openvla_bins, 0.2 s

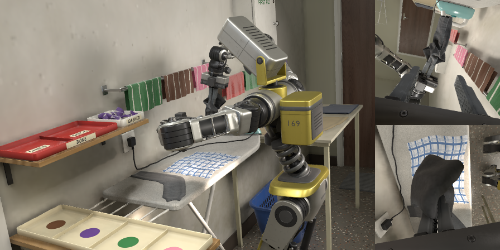R 106 -102 1851, -11 93 34, 88 25 -41, 4. L 20 -27 1707, 45 -26 85, -89 -2 46, 60. Base. Camera 1513, -10 -97 -24

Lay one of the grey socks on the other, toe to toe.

129 128 129 129 141 125 0 129 127 130 127 129 127 139 128 128 128
